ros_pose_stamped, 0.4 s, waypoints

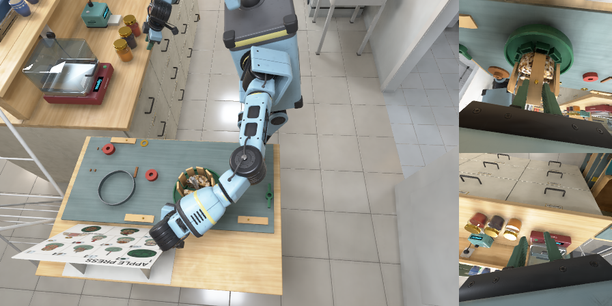R 510 -99 242, 53 -12 -84, -19 95 -26, 34. L 285 630 150, -15 -66 -74, 98 -22 0, 27. Base. Camera 103 893 1051, 4 -45 -89, -100 0 -4
right_pose: {position: {x: 0.5097, y: -0.0995, z: 0.2423}, orientation: {x: -0.130, y: 0.950, z: -0.100, w: 0.267}}
right_gripper: {position: 0.0337}
left_pose: {position: {x: 0.2849, y: 0.6302, z: 0.1501}, orientation: {x: 0.728, y: 0.583, z: -0.282, w: 0.224}}
left_gripper: {position: 0.0268}
base: {forward: 0.0000, left: 0.0000, turn_left: 0.000}

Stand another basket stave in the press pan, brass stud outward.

right_pose: {position: {x: 0.5098, y: -0.0994, z: 0.2422}, orientation: {x: -0.130, y: 0.950, z: -0.100, w: 0.267}}
left_pose: {position: {x: 0.2866, y: 0.6311, z: 0.1445}, orientation: {x: 0.729, y: 0.584, z: -0.279, w: 0.224}}
left_gripper: {position: 0.0000}
base: {forward: 0.0001, left: 0.0000, turn_left: 0.000}
